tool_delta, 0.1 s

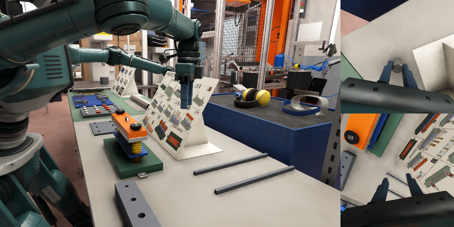R 52 139 659, 0 100 0, 31 0 95, 46. L -8 289 1163, 0 100 0, -20 0 -98, 27. Base. Camera 337, 0 25 97, 100 -1 0

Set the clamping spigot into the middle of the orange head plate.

R500500500 L501500452500500500487 B500500500
